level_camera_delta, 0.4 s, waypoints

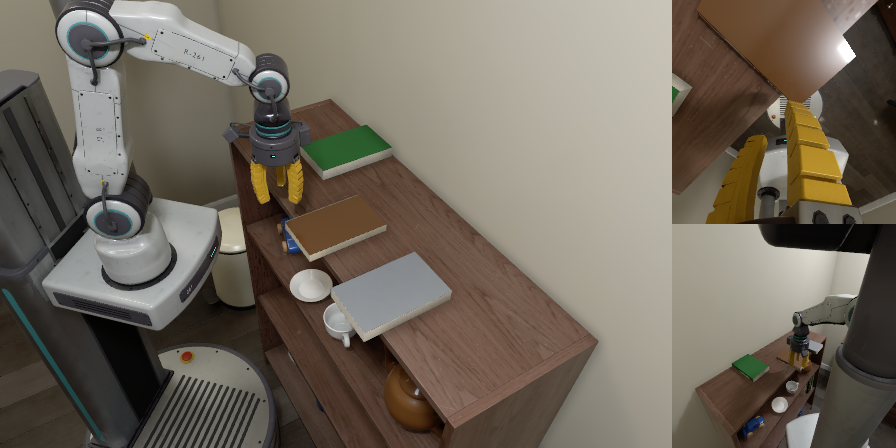R -110 665 802, 0 100 0, 0 0 -100, 46. Camera 1785, 0 68 73, 100 0 0

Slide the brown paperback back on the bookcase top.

R485515410500501500499
